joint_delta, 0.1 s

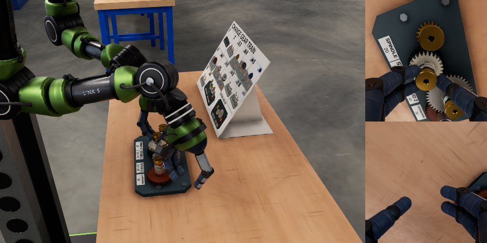R joints 15 -17 121 -19 -69 -150, 391 -340 162, 0 0 -100, -72 69 0, 38, tips 0 -28 145, 12 27 146, -12 27 146. L joints -52 -12 105 -22 -59 -145, 331 -47 86, -1 1 -100, 92 -39 -1, 19, tips 0 20 145, 12 -16 147, -12 -15 146. Torso joints 845. Base. Camera 327 -951 698, 8 84 -53, 99 -10 -2

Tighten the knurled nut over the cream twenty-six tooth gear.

R499500500499500500499t500500500i500499500m500500500 L534488510617552311485t500488496i500511496m500507497 B500500500
